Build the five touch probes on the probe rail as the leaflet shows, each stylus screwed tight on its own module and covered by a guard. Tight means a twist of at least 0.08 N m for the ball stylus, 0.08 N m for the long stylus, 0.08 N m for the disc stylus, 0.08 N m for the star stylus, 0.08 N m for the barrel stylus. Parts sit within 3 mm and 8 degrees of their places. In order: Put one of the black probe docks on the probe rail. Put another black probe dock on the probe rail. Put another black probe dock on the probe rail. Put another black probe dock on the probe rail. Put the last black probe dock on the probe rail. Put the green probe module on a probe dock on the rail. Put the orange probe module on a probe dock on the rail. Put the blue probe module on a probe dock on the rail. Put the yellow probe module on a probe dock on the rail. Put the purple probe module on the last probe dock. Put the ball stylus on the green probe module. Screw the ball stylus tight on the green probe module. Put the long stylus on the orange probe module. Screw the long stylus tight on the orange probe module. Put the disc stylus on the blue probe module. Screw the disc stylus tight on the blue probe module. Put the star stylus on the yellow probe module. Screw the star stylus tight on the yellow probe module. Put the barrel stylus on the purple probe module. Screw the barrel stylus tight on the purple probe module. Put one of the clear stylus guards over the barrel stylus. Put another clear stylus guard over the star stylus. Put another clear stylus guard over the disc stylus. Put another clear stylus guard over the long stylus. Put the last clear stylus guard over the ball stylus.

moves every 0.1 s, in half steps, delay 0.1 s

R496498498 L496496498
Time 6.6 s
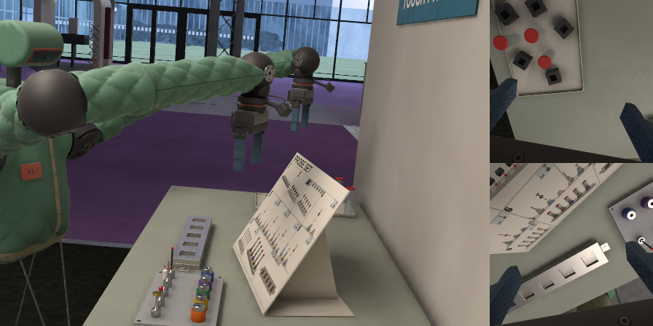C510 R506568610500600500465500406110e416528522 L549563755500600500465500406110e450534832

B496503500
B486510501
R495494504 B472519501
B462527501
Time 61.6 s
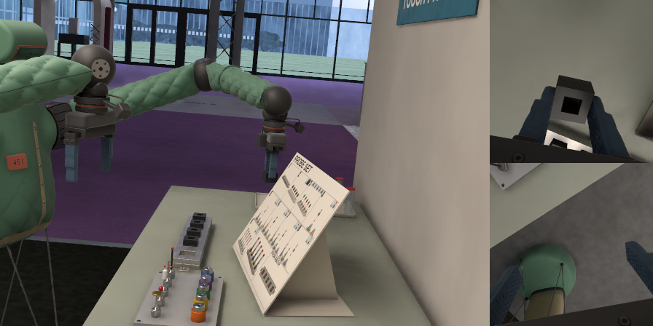C510 R426570565500600500466500406110e319550507 L524592701500600501521501402035e466527815

L443508402500510500500e531488424
L442508405498510501500e530492422
L442512405498510501500e529494418
L443512402497510500500e528494414
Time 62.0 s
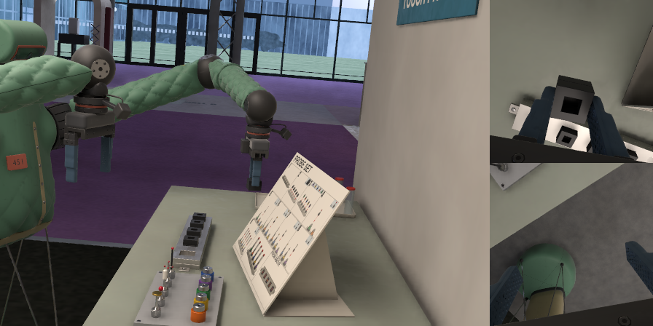C510 R426570565500600500466500406110e319550507 L512594680500600501514501401035e471523801

L443512402499510498500e527496409
L442514405500510500500e525500409
L445516408500510500500e523504407
L444518407498510501500e521504404
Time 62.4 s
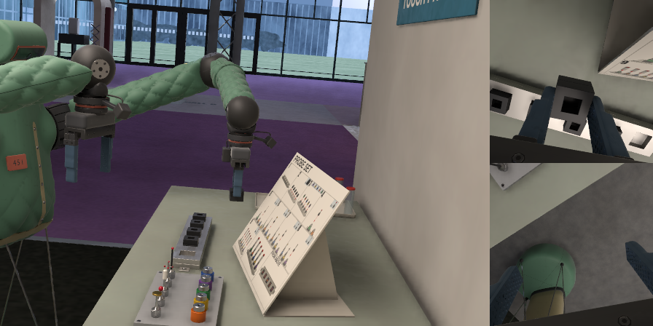C510 R426570565500600500466500406110e319550508 L500598660500600501507501400035e475521784

L444520404497508500500e520506400
L444522407499506498500e517510399
L444524407500506500500e515512396
L445528408498506501500e511516394
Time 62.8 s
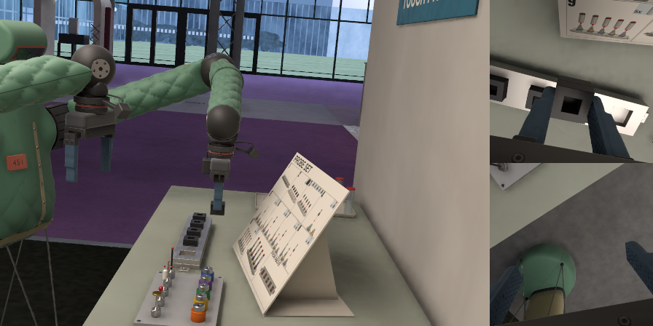C510 R426570565500600500466500406110e319550508 L489603640501600501501501400035e478521766

L445534408498506501500e509520396
L447540414e507526397
L458544431499504498500e507530413
L471542451e506532434
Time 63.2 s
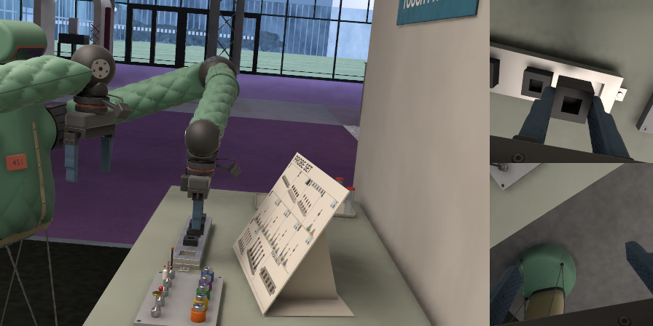C510 R426570564500600500466500406110e319550508 L478611621500600501498501400035e479523745

L482534471e507530454
L490524490e506524472
L496510501e505518483
Le503514488
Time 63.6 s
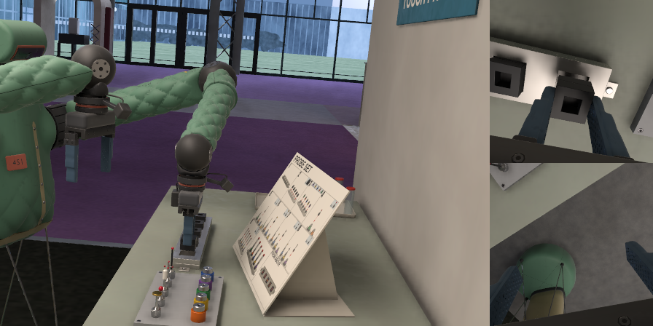C510 R426570565500600500466500406110e320550508 L475618615501600501497501400035e479526737

hold
hold
hold
hold
L501498504
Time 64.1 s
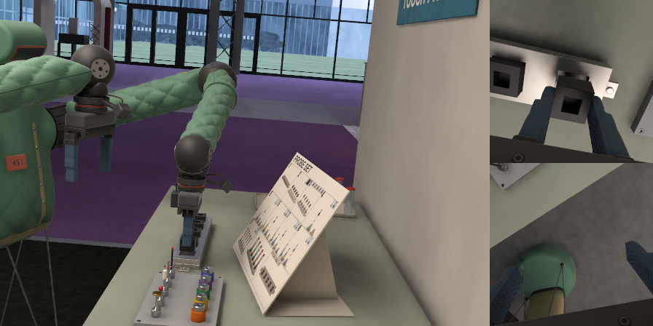C510 R426570565500600500466500406110e319550508 L475618615501600500497501400035e480527737

L501498507
hold
hold
hold
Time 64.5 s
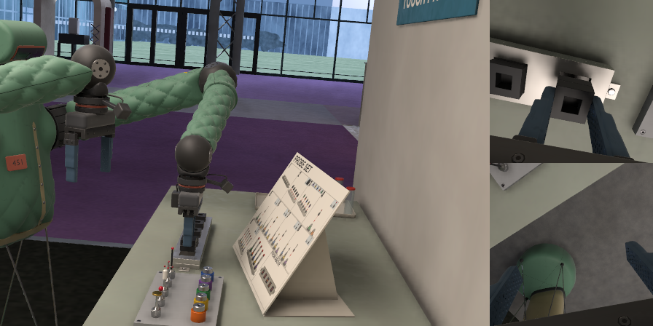C510 R426570565500600500466500406110e319550508 L475618616501600500497500400035e480527738

L498504501498502501500
L498512501
L498518501
L498518501
L498516501
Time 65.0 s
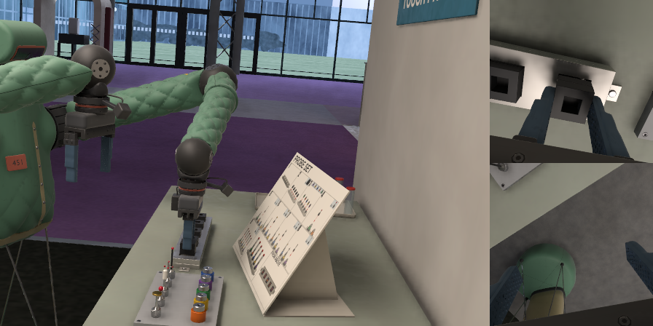C510 R426570565500600500466500406110e319550508 L475621616500600500496500400035e480529737

L500514503
hold
hold
hold
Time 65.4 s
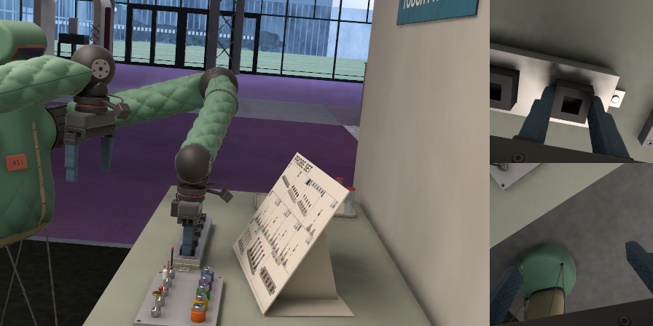C510 R426570565500600500466500406110e319550508 L475624616500600500496500400035e481530737

L498500501500500500511
hold
hold
hold
hold
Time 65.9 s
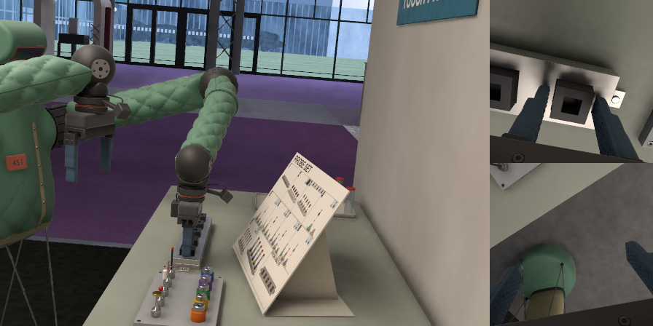C510 R426570565500600500466500406110e319550508 L475624616500600500496500400046e481531737

hold
R504492502 L498488504e498500488
R514486502 L498476504
R539486497500502500460 L503452508
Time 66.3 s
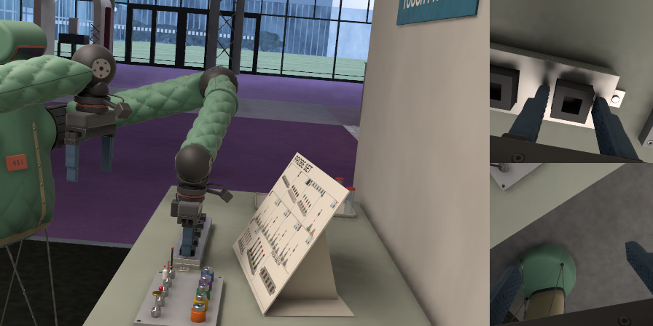C510 R427570564500600500466500406110e320550508 L475623616500600500496500400046e481530737

R569498494500504500460 L508428514
R595512488500508500460 L519408523e492470525
R607524487499508498463 L526400536e489466534
R605534488499510498500e585496517 L535406547e491472543
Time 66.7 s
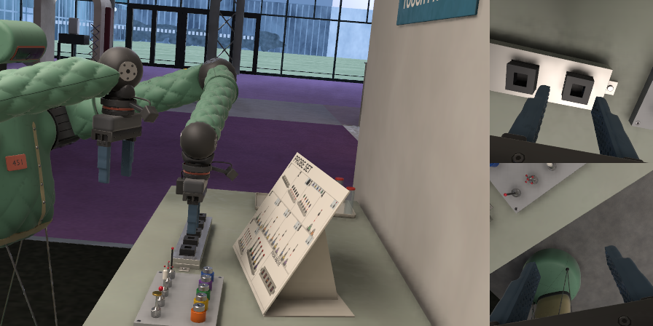C510 R442571562500600501462500407064e331548509 L478608619500600500496500400046e479524741

R604544486499510498500e586500518 L545410559e494480553
R604550486499512498500e585506520 L551418567e496486557
R598558486499512498500e583516521 L556430573e496492559
R592566488499512498500e580520521 L561440577e496498559
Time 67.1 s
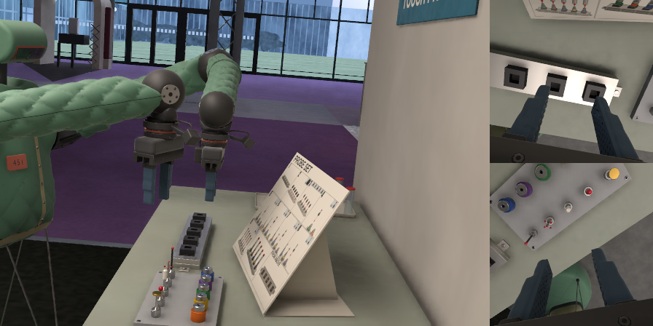C510 R464580559499600500455500411044e346547512 L487591631500600500496500400046e477517754

R585576488499510498500e575526520 L565446581e497502561
R574580490499510498500e566530519 L563454583e499506557
R564590490499510498500e561538518 L564460587e498510555
R549592494499510498500e550540514 L566464586e498514552
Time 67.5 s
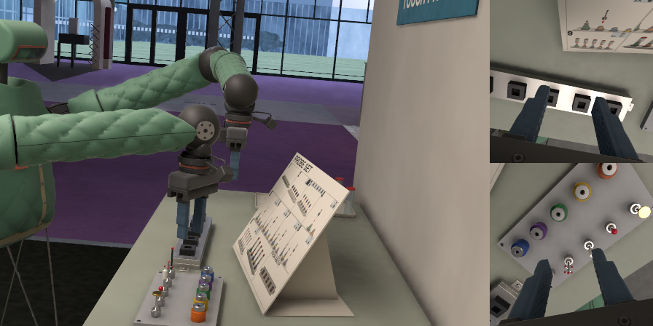C510 R481597556499600500449500414044e360551516 L501581647500600500496500400046e475516769

R530582496500508497500e536538510 L566466586e497516548
R514564499 L570468588e497516548
R503544500499502498500 L568474589e498518545
R500518503499502498500 L567478587e500520538
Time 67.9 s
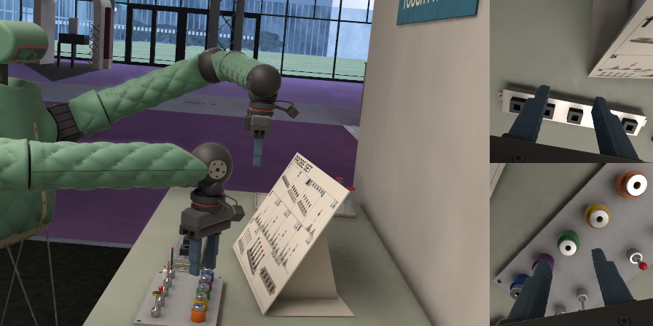C510 R487613555500600500445500417044e365557517 L516575664500600500496500400046e473517783

R500506503 L568482589e500522536
L571484589e499522531
L571488589e500522528
L570490588e502522524
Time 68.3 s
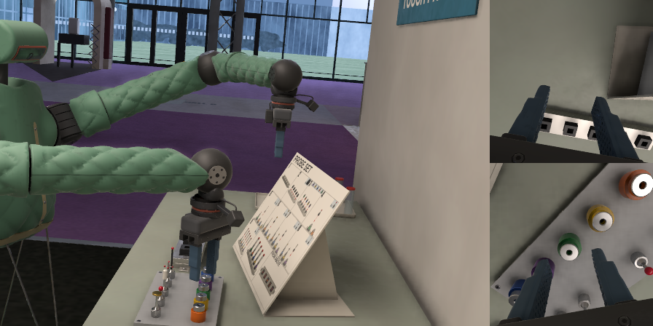C510 R487615555500600500444500417044e366558517 L530572682500600500496500400046e471520794

L569490590e502520522
L564492584e504522518
L554494572e505520509
L543496558e507518502
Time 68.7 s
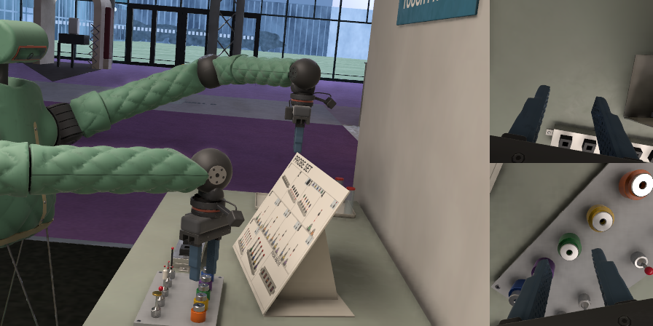C510 R487615555500600500444500417044e365558517 L545570699500600500496500400046e470523802

L528498539e508514494
L513498520
hold
hold
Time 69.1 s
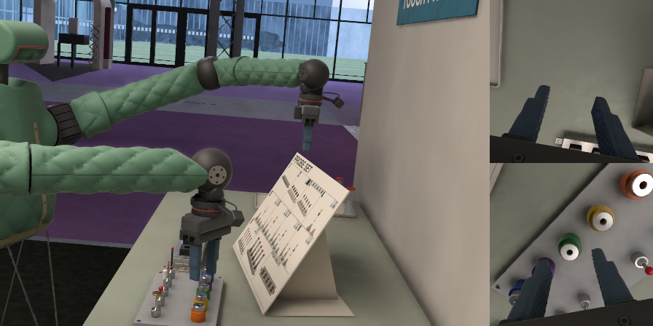C510 R487615555500600500444500417044e365559517 L550571707500600500496500400046e469525805

L497496500
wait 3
L497498500
hold
hold
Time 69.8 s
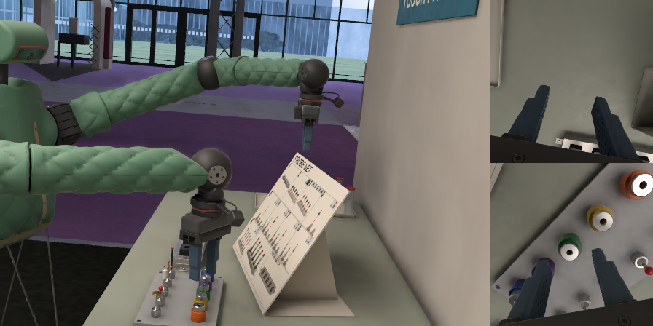C510 R487615555500600500444500417044e365559517 L550571706500600500496500400046e469525805

L497496500
hold
R498500501
R501514502
R503528500
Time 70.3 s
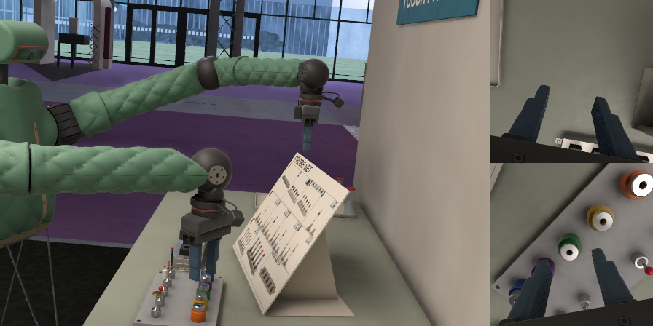C510 R487615555500600500444500417044e365559517 L550570706500600500496500400046e470525805

R503540500
R501542502
R498532501
R498516501
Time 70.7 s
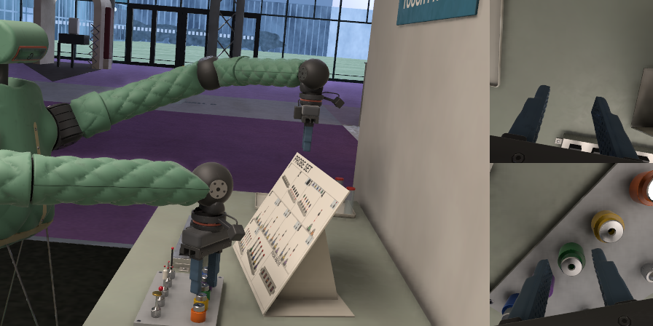C510 R488623555500600500444500417044e366562517 L550571706500600500496500400046e470525805

hold
hold
R498496501500500500460
R498496501500500500460
R498496501500500500460
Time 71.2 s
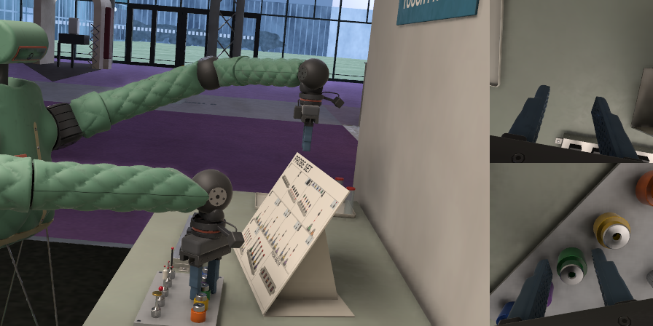C510 R488626555500600500444500417044e367563517 L550570706500600500496500400046e469525805

R497496500500500500460
hold
hold
R498494501
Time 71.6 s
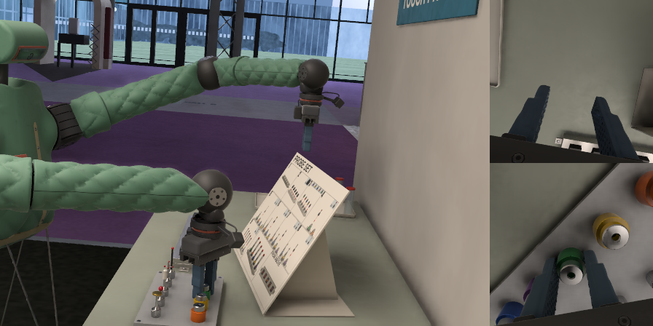C510 R488626555500600500444500417028e366563517 L550570706500600500496500400046e470525805

R498484501
R500468503
R497442510
R497422522e520472512
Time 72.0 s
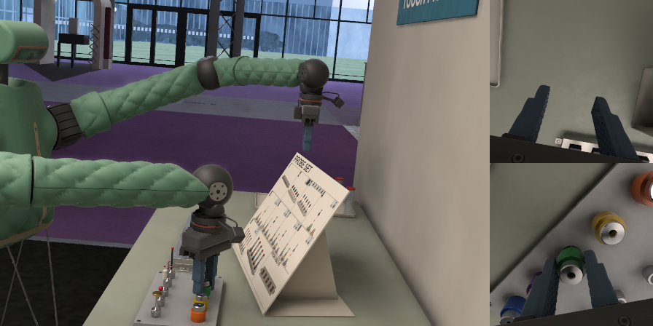C510 R488622555500600500444500417028e366562517 L550570706500600500496500400046e469525805

R494418551e525466516
R491426576
R489442596
R489454606
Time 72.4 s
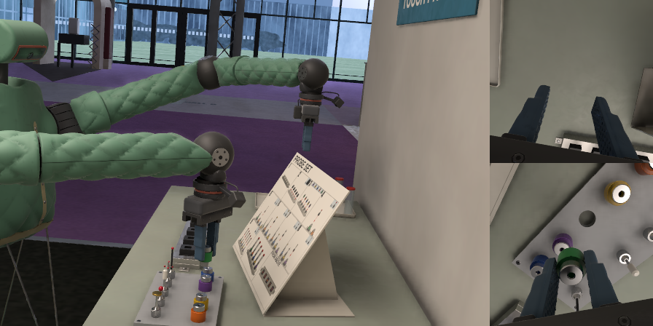C510 R487607566500600500444500417028e368555519 L550570706500600500496500400046e469524805

R489468611e548482528
R487474612
R488478614
R488482614
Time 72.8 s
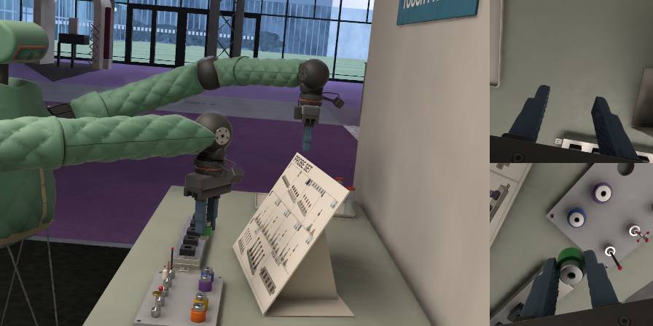C510 R485600589500600500444500417028e375550523 L550571706500600500496500400046e470525805

R489490611e558490538
R487492615e563488544
R487494615e562488545
R488496614
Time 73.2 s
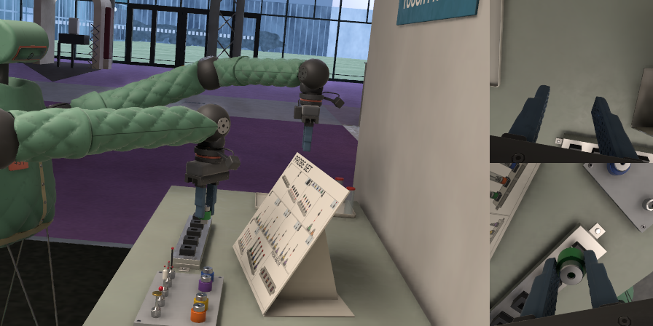C510 R483599613500600500444500417028e386547530 L550571706500600500496500400046e470524805

R488498614
R487502612
R486504614
R487506612e567500562
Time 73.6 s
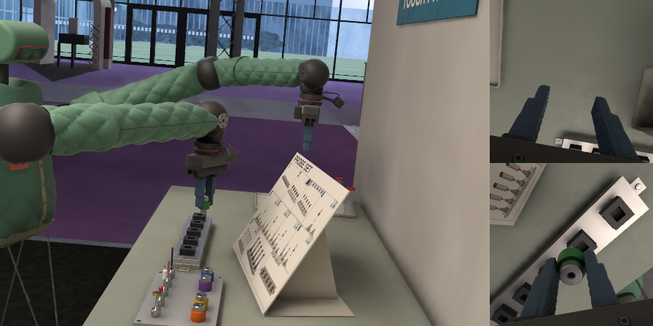C510 R482599637500600500444500417028e398545539 L550571706500600500496500400046e470524805

R487510612e565496566
R487512612
R488514610
R486516611
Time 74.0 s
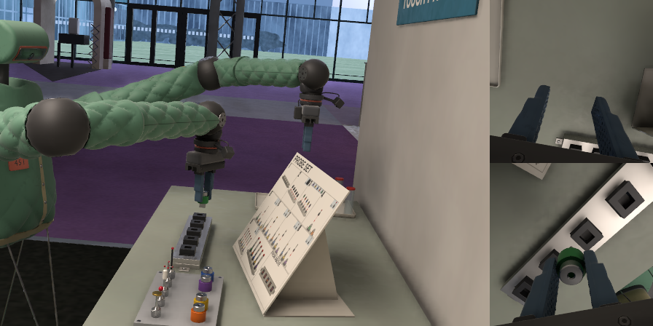C510 R480602660500600500444500417028e410543552 L550571706500600500496500400046e470524805

R488522607
R489526601e557514575
R490528587e548514567
R491528569e538516554
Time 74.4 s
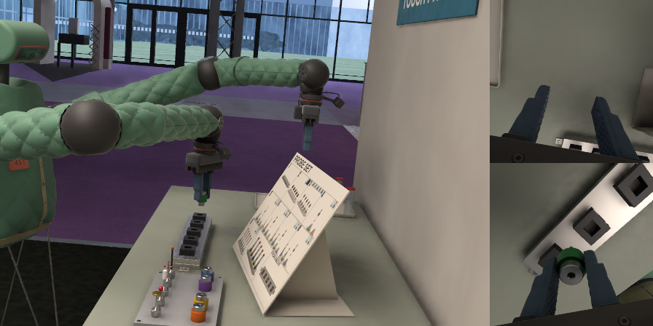C510 R478608682500600500444500417028e422544567 L550571706500600500496500400046e470524805

R492526542
R495518519 L496496498
R497510505
hold
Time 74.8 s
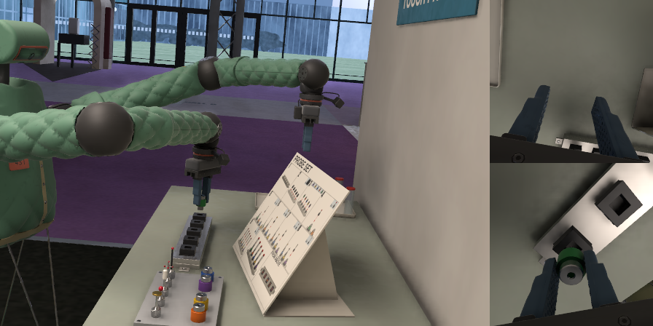C510 R477613690500600500444500417028e427545575 L550571706500600500496500400046e470524804

hold
hold
hold
hold
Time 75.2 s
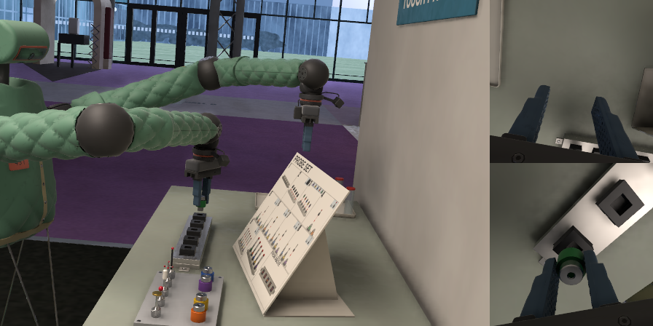C510 R477613690500600500444500417028e428546575 L550571707500600500496500400046e469524805

R496496498
R496496495
hold
hold
hold
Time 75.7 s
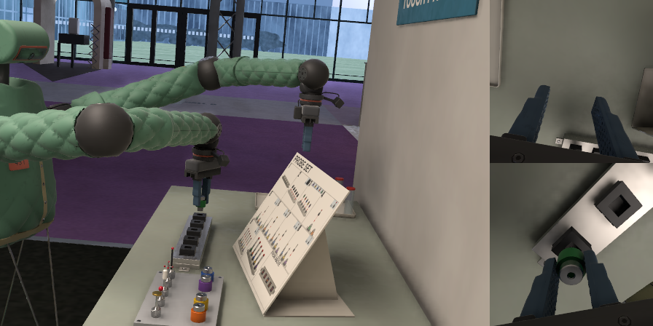C510 R477613690500600500444500417028e427546574 L550571706500600500496500400046e470524805

R496506501
R496514501
R496520498
R498520497
R497518500
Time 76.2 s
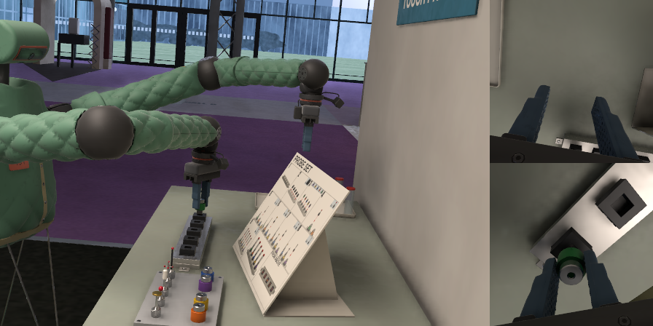C510 R477616690500600500444500417028e428548574 L550571707500600500496500400046e470524805

R497514500
hold
hold
hold
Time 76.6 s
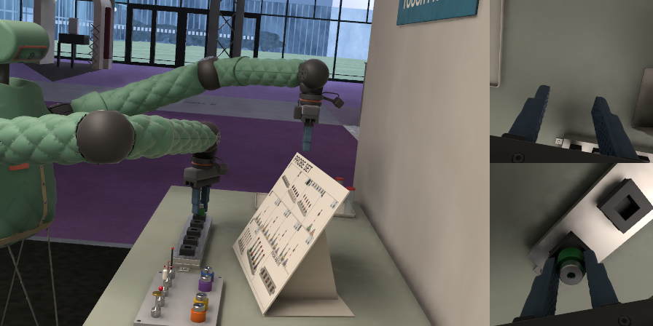C510 R477619690500600500444500417028e428549574 L550571707500600500496500400046e470524805

R497500500500500500513
hold
hold
hold
R499494498
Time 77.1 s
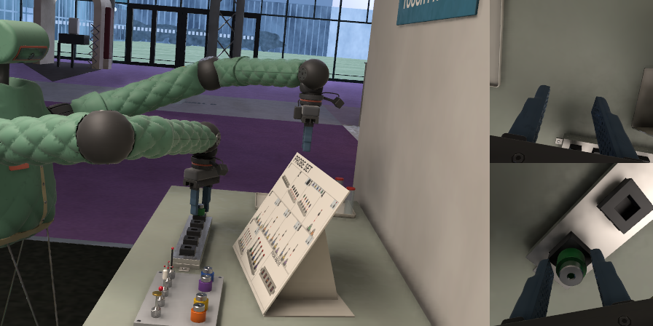C510 R477620690500600500444500417041e428550574 L550571706500600500496500400046e470524805

R499484498
R498468497
R497450490
R498438478
